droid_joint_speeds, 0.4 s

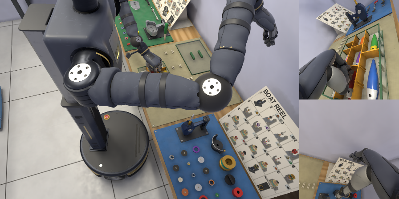R joints 101 16 -73 85 -116 97 -115, 592 -9 1282, 0 0 -100, 100 0 0, 96, tips 15 -12 123, 21 106 124, 4 106 125, -13 107 122, -28 104 102. L joints -10 69 -57 117 -59 -18 99, 290 218 800, 22 -17 -96, -75 60 -28, 0, tips 21 -44 80, 18 -48 125, 6 -43 75, -10 -40 67, -22 -39 60. Torso joints 796. Base. Camera 229 -564 1764, 2 53 -85, 100 0 3

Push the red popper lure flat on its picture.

[0.00, 0.00, 0.00, 0.00, 0.00, 0.00, 0.00, 0.00, 0.000, 0.000, 0.000, 0.000, 0.000, 0.000, 0.000, 0.000, 0.000, 0.000, 0.000, 0.000, 0.000, 0.000, 0.000, -0.04, -0.04, 0.05, -0.06, -0.10, 0.04, 0.07, 1.00, 0.000, 0.000, 0.000, 0.000, 0.000, 0.000, 0.000, 0.000, 0.000, 0.000, 0.000, 0.000, 0.000, 0.000, 0.000, 0.000, 0.000, 0.000, 0.000]
